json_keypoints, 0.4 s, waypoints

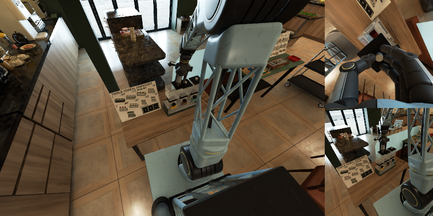R 603 -140 388, 11 -1 -99, 80 -59 10, 18, tips 0 -20 176, 30 12 176, 0 21 179, -30 13 176. Base. Camera 10 182 937, 57 -18 -80, -30 -96 0
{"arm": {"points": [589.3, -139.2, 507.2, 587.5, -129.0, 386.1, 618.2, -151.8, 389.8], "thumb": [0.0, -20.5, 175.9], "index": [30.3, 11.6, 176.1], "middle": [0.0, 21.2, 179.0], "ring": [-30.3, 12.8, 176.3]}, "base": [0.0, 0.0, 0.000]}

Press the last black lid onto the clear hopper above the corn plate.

{"arm": {"points": [588.1, -136.5, 505.3, 591.8, -130.3, 384.9, 610.5, -144.2, 387.1], "thumb": [0.0, -13.4, 173.6], "index": [30.3, 11.3, 176.3], "middle": [0.0, 7.6, 174.2], "ring": [-30.3, 12.7, 176.2]}, "base": [-0.1, 0.0, 0.000]}
